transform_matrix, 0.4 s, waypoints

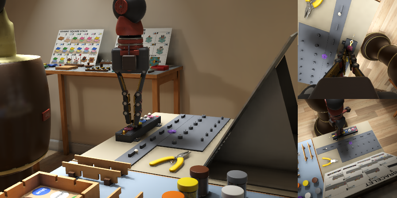R 510 -184 54, 0 0 -100, -100 -3 0, 8. Camera 636 -1063 287, -9 97 -21, 100 9 -2
matrix: 0.029 -1.000 -0.005 0.510 -1.000 -0.029 0.005 -0.184 -0.005 0.005 -1.000 0.054; gripper: 0.008

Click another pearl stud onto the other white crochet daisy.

matrix: 0.029 -1.000 -0.005 0.510 -1.000 -0.029 0.005 -0.184 -0.006 0.004 -1.000 0.049; gripper: 0.000
